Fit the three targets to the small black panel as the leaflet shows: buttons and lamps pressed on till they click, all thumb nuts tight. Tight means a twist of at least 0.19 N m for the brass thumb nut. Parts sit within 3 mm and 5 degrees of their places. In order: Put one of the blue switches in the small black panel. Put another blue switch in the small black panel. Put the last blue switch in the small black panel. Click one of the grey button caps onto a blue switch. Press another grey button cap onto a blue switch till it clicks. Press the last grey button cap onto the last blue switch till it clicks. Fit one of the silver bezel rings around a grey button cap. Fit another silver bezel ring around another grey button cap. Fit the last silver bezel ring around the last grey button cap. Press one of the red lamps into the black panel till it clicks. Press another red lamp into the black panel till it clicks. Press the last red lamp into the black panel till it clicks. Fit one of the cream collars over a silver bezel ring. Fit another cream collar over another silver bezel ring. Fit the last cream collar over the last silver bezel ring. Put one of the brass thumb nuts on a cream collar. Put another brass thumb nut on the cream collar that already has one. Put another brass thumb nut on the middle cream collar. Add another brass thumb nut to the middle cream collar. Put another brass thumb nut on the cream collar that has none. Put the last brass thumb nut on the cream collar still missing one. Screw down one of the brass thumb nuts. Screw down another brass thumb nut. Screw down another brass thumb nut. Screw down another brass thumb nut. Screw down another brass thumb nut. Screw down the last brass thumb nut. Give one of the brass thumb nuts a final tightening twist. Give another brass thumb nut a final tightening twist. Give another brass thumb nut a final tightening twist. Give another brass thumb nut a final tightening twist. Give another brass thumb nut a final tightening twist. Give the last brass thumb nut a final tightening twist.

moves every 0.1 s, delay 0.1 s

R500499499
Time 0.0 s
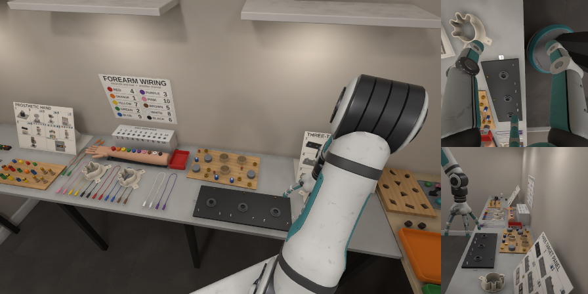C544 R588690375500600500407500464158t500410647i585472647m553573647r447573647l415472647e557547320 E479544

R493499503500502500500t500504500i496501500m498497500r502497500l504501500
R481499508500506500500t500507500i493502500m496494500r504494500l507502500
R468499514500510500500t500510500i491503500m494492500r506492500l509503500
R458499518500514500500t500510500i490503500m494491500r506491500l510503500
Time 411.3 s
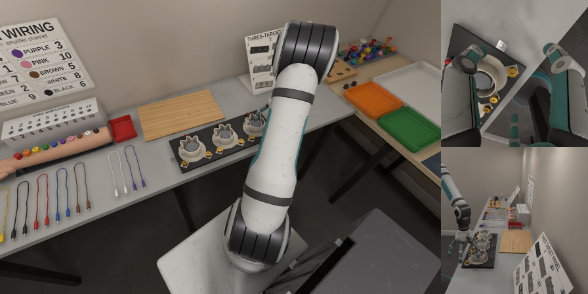C553 R561682422499600500522500402143t500424647i577475647m548565647r453565647l424475647e538556346 E463554

R501498499501465502500t500506500i490503500m494492500r506492500l510503500
R501499499501464502500i490503500m494492500r506492500l511503500
R501499499502464502500t500504500i490503500m494492500r506492500l511503500
R501499499502463502500t500505500i490503500m494492500r506492500l511504500
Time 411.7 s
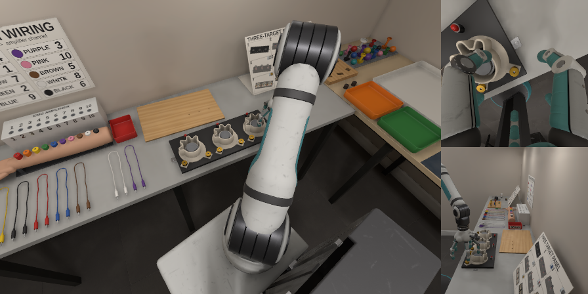C553 R562682422496600501564503423126t500428647i567478647m542557647r459557647l435479647e539556346 E463554

R501498499502463502500t500506500i490503500m494492500r506491500l511504500
R501499500502463502500t500507500i490503500m494491500r506491500l511504500
R501499500503463502500t500508500i490504500m494491500r506491500l511504500
R500499499503464501500t500508500i489504500m493491500r507491500l511504500
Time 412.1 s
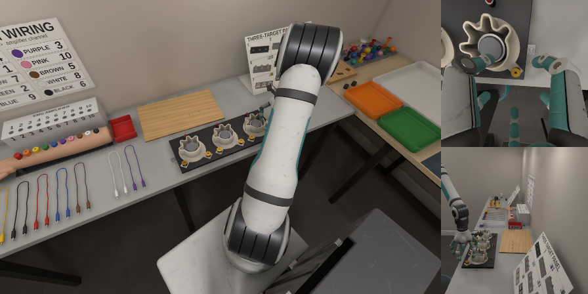C553 R562682423493600501595507469105t500436647i555482647m535547647r466547647l447483647e540556346 E463554

R500499499503464501500t500508500i489504500m493491500r507491500l511504500
R500499499504463502500t500508500i489503500m493491500r507491500l512503500
R501499499504463502500t500509500i489503500m493490500r507490500l512503500
R501498499504464501500t500510500i488504500m493490500r507490500l512504500
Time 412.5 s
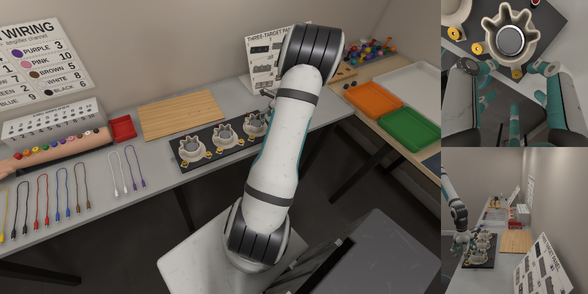C553 R562682423490600501597509523081t500446647i543486647m527537647r473537647l460487647e541557346 E463554

R501499499504464501500t500511500i488504500m493490500r507490500l512504500
R501499499504463502500t500511500i488504500m493490500r507490500l512504500
R501499499505463502500t500511499i488504499m493490499r507490499l511504499
R500499500505464501500t500511499i492503499m493490499r507490499l506502499
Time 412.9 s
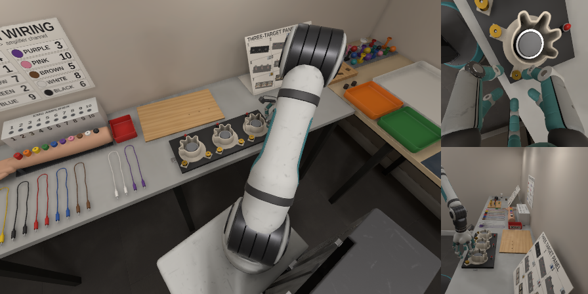C553 R563682423487599502570508571053t500459647i529490647m519526647r481525647l474491647e542557346 E463554

R500499499505464501500t500512500i494502500m496495500r504495500l505501500
R500499499506463501500t500511500i496501500m497496500r503496500
R501498499506463501500t500511500i497501500
R501498499506464501500t500504498i490503496m494491496r506492496l509503496
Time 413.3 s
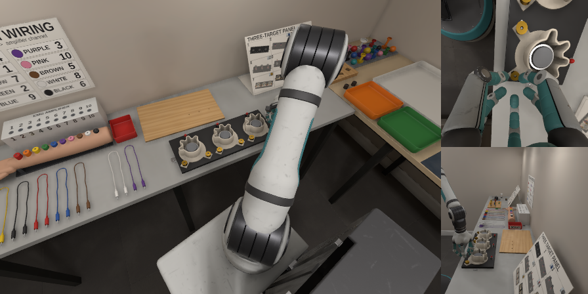C553 R563681423485599502523502597034t500473646i523492647m514520647r486519647l478492647e543558346 E463554

R501499500506464501500t500499500i499500500m499499500r501499500l500501500
R501500499507464501500t500501500l499500500
R500499499507464501500t500505499i495502498m497496498r503496498l505502498
R500499499507464501500t500514494i482506490m489485490r511485490l518506490
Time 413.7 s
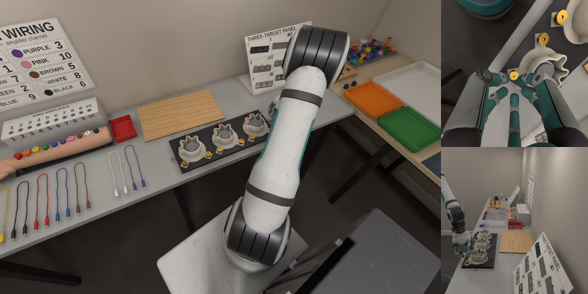C553 R563681423482598503469492595028t500476646i520493646m512517646r488517646l480494646e544558346 E463554

R500499499507463501500t500500501i502500501m501502501r499502501l498499501
R501499499508463501500t500497502i507498503
R501499499508464501500t500494504m507509505r493509505l488497505
R500499499508464501500
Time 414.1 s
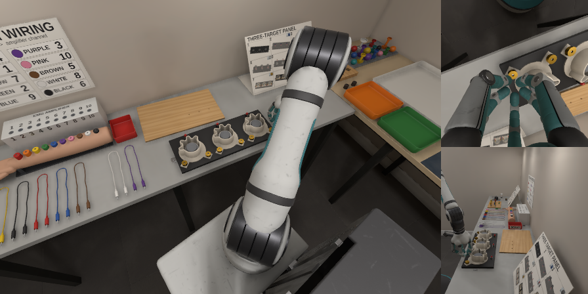C553 R563682423479598503425482564027t500477646i520494646m512517646r488517646l480493646e545559347 E463554

R500499499508467501500
R501498499507471501500
R501498499506476500500
R500499500505482500500
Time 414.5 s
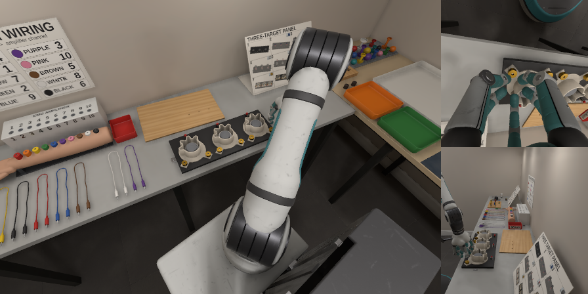C553 R564681423477597503406477523030t500477647i522493646m514518647r487518647l478493647e546559347 E463554

R499499499503489500500
hold
hold
R500499499
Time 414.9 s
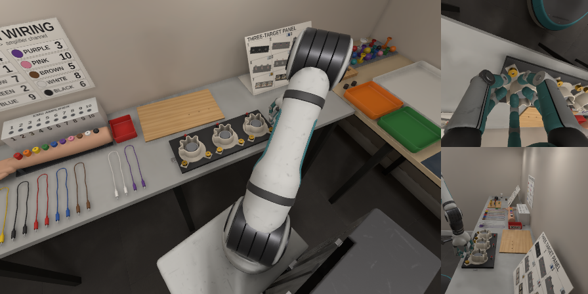C553 R564681424476597503404476513030t500477647i522493646m514518647r486518647l478493647e546559347 E463554

hold
R500502499
R500509499
R500515499
R499516498
R499512498
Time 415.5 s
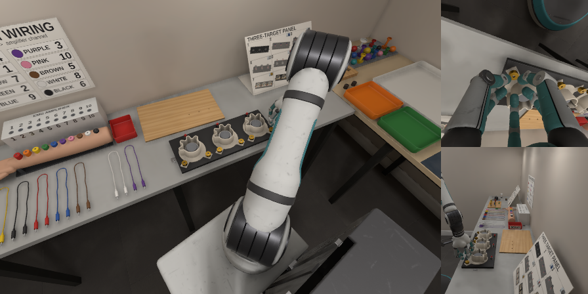C553 R564686424476597503404476513030t500477647i522493646m514518647r486518647l478493647e547562349 E463554

R499506498
R500501499
hold
hold
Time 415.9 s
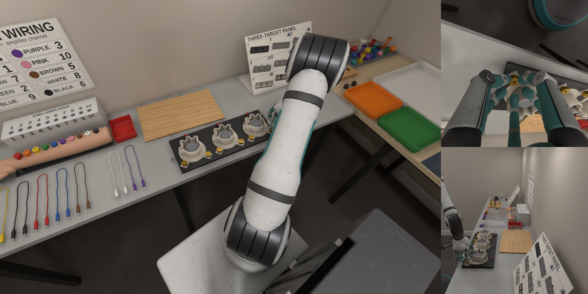C553 R564689423476597503404476513030t500477647i522493646m514518647r486518647l478493647e547563350 E463554

R498507500500498500500
R496514501500496500500
R495515501500494500500
R497510500501494500500
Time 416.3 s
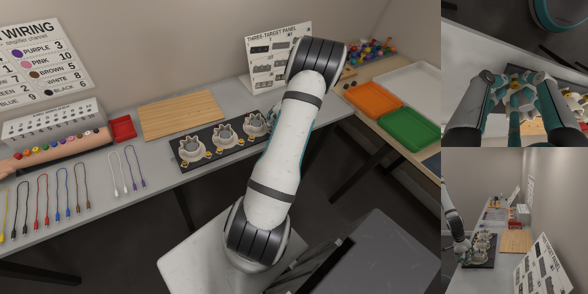C553 R562694424476597501403476508030t500477647i522493646m514518647r486518647l478493647e547566352 E463554

R498506499501496500500
R498503499t500502500i499500500m499499500r501499500l502500500
R498501500t500506500i495501500m497496500r503496500l505501500
Rt500509500i492502500m495493500r505493500l508502500
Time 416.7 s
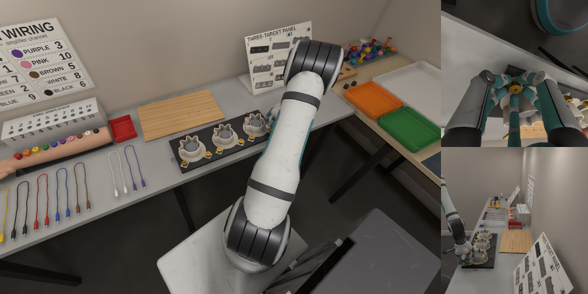C553 R562696424476597501403476505027t500479647i521493647m513517647r487517647l479493647e547567353 E463554

R498499499t500506500i490503500m495494500r503496500l510503500
Ri499500500m500500499r501499500l505502500
Rt500507496i491503495m494492495r506493495l508503495
R499500499t500517489i477508484m485481484r515481485l522508484
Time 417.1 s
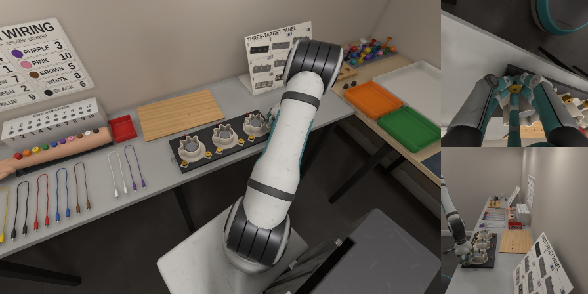C553 R561696424476597501403476505021t500483648i518494648m512516647r489515647l483494648e547567353 E463554

Rt500526483i466512473m478471474r521472474l532511473
Rt500527481i465512470m477470471r522470471l534511471
R499498499500501500500i466512471
R499498499500507501500i466512472r522471472l533509473
R499498499500514502500m478471472
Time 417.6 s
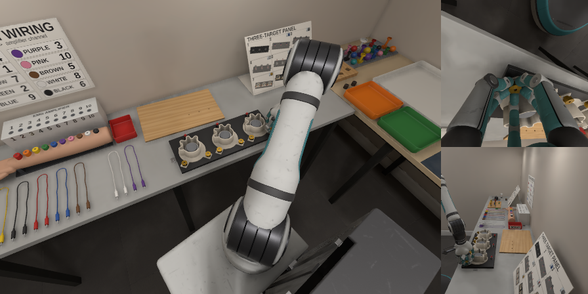C553 R562696424477597501403477507018t500484646i516493646m511514646r490514646l485496646e547567353 E463554

R499498498500518502500m477471472
R499498498501519501500
R499498498501519501500i467515472m475473471r519469471l530512475
R498498498500519502500
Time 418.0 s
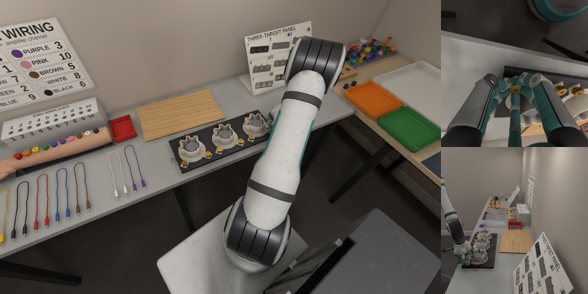C553 R561696424477597508408475531018t500485646i516493646m513512646r492515646l487493645e547565351 E463554

R498498499500519502500
R498499499500519501500
R498498499501519501500m473474471l529513475
R498498499501519501500
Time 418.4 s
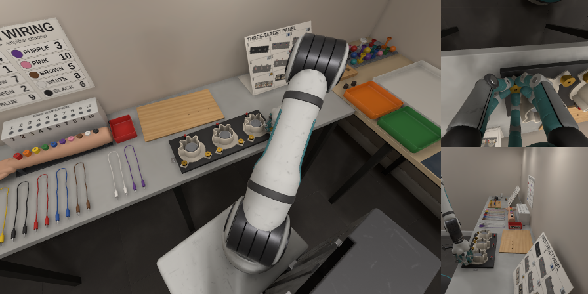C553 R561696424478597515420474554018t500485646i516493646m514512646r493516646l487494645e546562349 E463554

R498499499501519501500t501524483i468516472m472475472r516467472l529512476
R498500499500518501500t500525483i467513472m475473472r515472476l531511474
R498500500500512500500m477476476
hold
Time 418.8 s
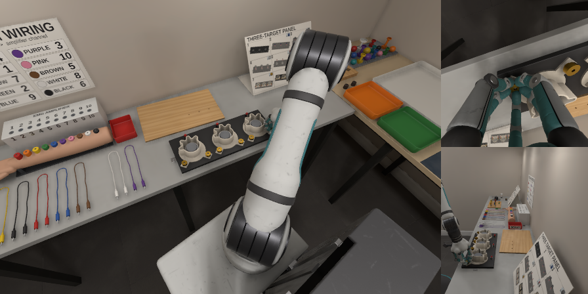C553 R562696424481596521436472572014t500485646i515493646m513510644r496513644l486495645e546560348 E463554

hold
R499499499500500500500
Rr514472474l531510474
hold
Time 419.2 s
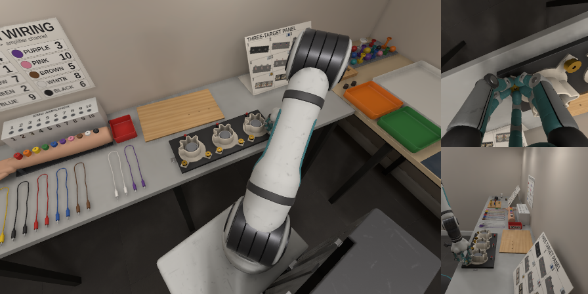C553 R562696424481596521437471572014t500485646i515492646m513510645r497513644l487495645e546560348 E463554

hold
R499499499500500500500
Rm476477477r514471473
hold
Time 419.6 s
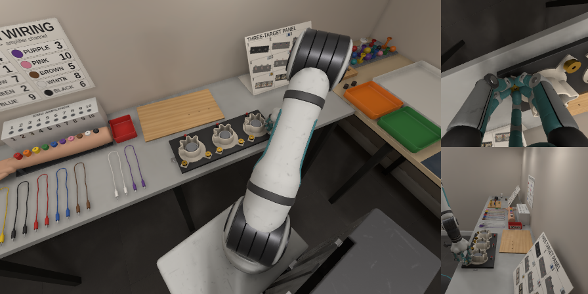C553 R562696424480596521437471572014t500485646i515493646m513510645r496513644l487495645e546560347 E463554

hold
Rt500524484i469513475m479477478r515473474l530510476
Rt500512493i483507490m488489491r507485489l516505490
Rt500499500i499500500m499500500r499500500l501500500
Ri501500500m500501500l499500500
Rr499501500
Rt500500499i500500499m501501500r499501500l500500499
Rt500499499i501500499m501502500r499502500l500500499
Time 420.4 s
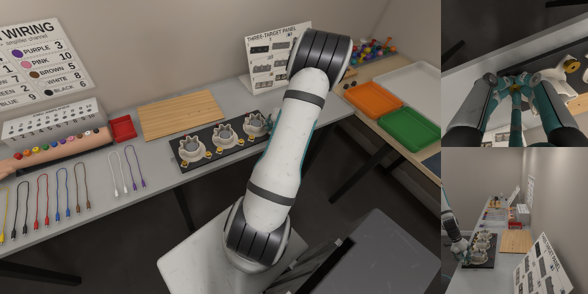C553 R562695424481596521437471572018t500482646i517492646m514511645r496514644l484494646e546560348 E463554

Rt500497499i504499499m503504500r497504500l497499499
Rt500497499r497505500
Rt500497500i502499500r497505500
R500499499t500499501r498503501
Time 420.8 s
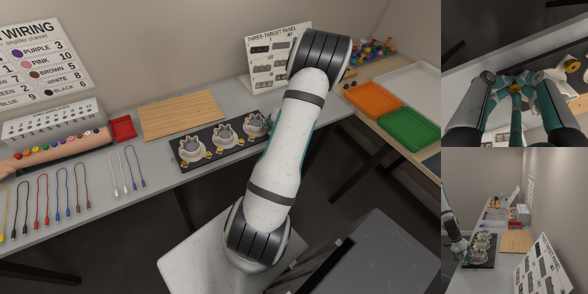C553 R562696424481596521437471572024t500479645i520491646m516513644r493518644l481494645e546560348 E463554

R500497499499498499500t500496501i504500501m503509502r495504502l495498501
R501494499498494498500t500493501i507500501m504513503r492505502l492498502
R502488499498489498500m505515503
R503481498499486498500m504515502r494503501
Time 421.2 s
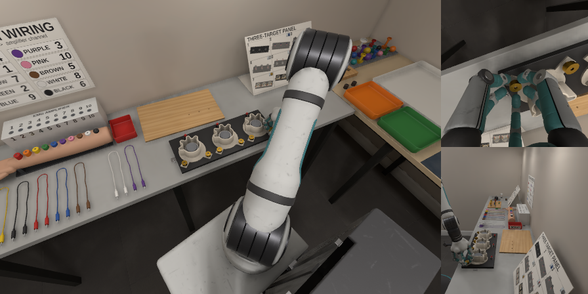C553 R562693423481597518430474567038t500473646i525491647m518521646r486522646l475492646e546560347 E463554

R503483497499488498500t500498500m501511501l497499500
R501491498m498499500
Rm497495500
Rm498494500
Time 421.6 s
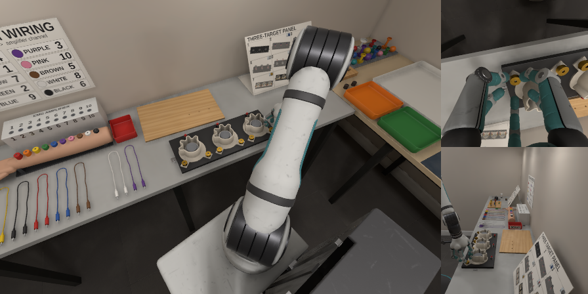C553 R563689423481597515423476559044t500471646i527491647m519527647r484523646l473491646e545558346 E463554

R500499499m498496500
hold
R499497498500501500500t500502500i498501500m499498500r501498500l501500500
R494492496500504500500t500504500i495502500m497496500r502496500l504501500
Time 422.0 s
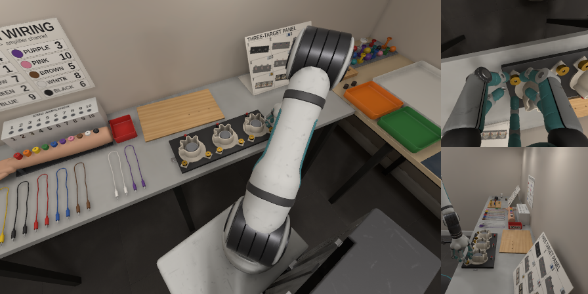C553 R563689423481597515424476560041t500471646i527491647m517524647r483523646l472491646e545558346 E463554

R487487493500508500500t500504500m497495500
R479489489499519499500t500504500r502496500l504501500
R473494487498529498500t500503499i495502498m497495498r503496498l504501498
R471498486498533499500t500510495i486505492m491488492r509488493l514505493
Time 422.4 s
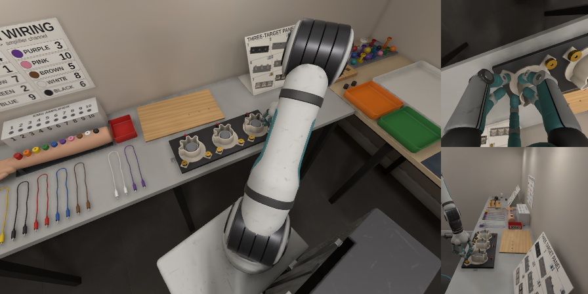C553 R555685419487598517442478578031t500476646i522492647m514519647r486519646l477492646e539552341 E463554

R471499486499533499500t500499500i499501500m499499500r501500500l500501500
R472499486500532499500t500504498i494502497m496495497r504495497l506502498
R473499486501530500500t500506498i491503496m494492496r505493496l508503496
R476500487502528501500t500498502i505498502m503504502r497504502l497499502
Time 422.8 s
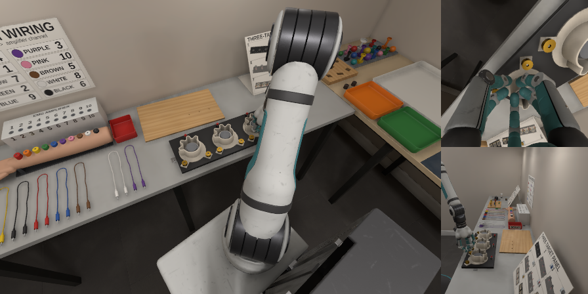C553 R544685414497598521484479596016t500482644i514496643m509512643r491512643l484495643e531546336 E463554

R478501488502526501500m505507504r495506504
R483505491502519500500
R489509494501511500500
R495508497l498499501
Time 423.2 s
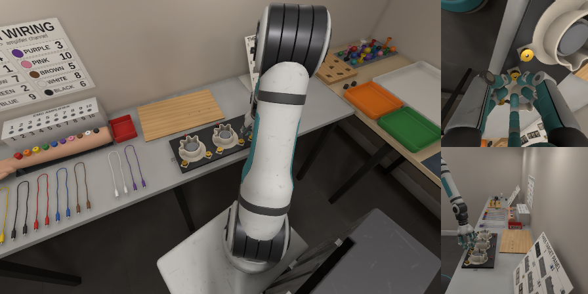C553 R536688410503597524512476596029t500477647i521493646m513518647r487518646l479494646e526545335 E463554

Ri501500501
hold
hold
R501508501500499500500
R501516503500497500500
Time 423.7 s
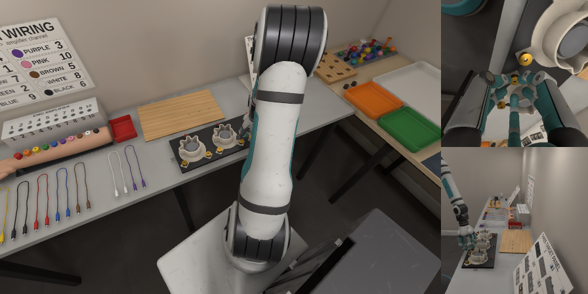C553 R536689410503597524512476596030t500477647i522493647m513519647r486518646l478493646e526546337 E463554

R501516503500494500500
R501511502501493500500
R501506501
R501504500500499500500t500502500i498501500m499498500r501499500l501500500
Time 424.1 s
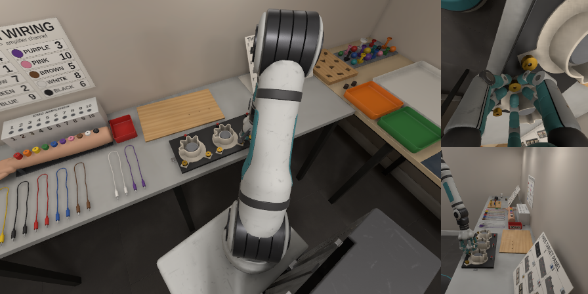C553 R536695411501597524505476597030t500477647i522493647m513519647r486518646l478493646e527549341 E463554

R500501501t500505500i495502500m497495500r503496500l504501500
R500499501t500509500i491503500m495493500r505493500l508502500
R500499500t500505500i495502500m497495500r506492500l510503500
Rt500500499i499500499m499499499r501500500l505502500
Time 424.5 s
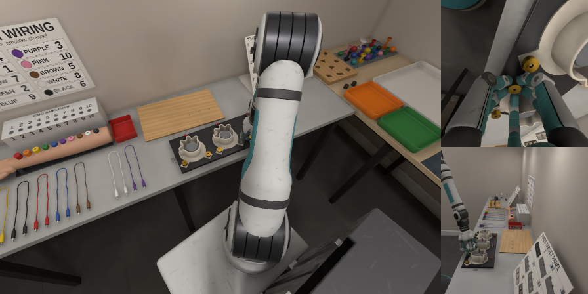C553 R536696412501597524505476597021t500482648i518494648m511515648r489515648l482494648e528550342 E463554

Rt500507496i490503494m494492495r506493495l508503495
Rt500518490i476508484m485480485r514481485l521507485
Rt500521488i471510480m482476481r517477481l525508481
Rm483477481r517478481l525507482
